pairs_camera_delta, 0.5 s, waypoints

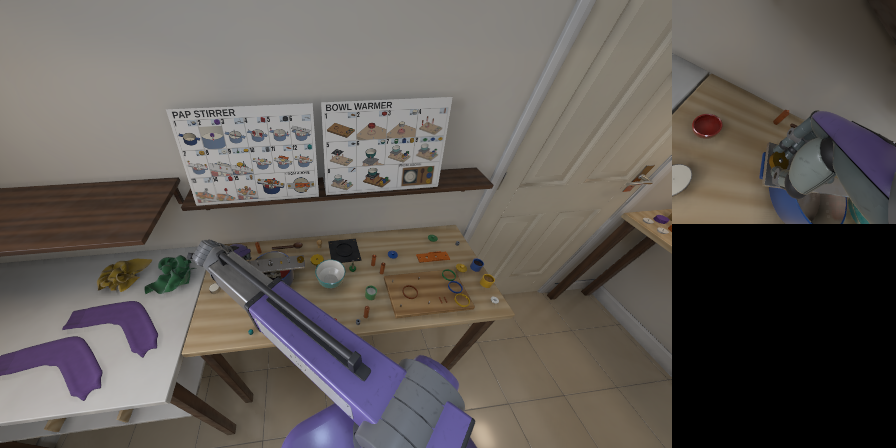R -368 157 977, -1 73 68, 23 -66 71, 14, tips 14 32 122, 24 61 122, 7 60 123, -8 29 68, -17 31 63. Base. Camera 892, 0 -73 -69

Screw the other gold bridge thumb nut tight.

position x=-1 y=+1 z=+0 rotation rx=+0.0 ry=-0.1 rz=-0.1 grip=+7 thumb thumb_x=+1 thumb_y=-4 thumb_z=+0 index index_x=+0 index_y=+5 index_z=+1 middle middle_x=+0 middle_y=+5 middle_z=+0 ring ring_x=+0 ring_y=+0 ring_z=+0 little little_x=+0 little_y=+0 little_z=+0 | base forward=+1 left=+0 turn_left=+0.0
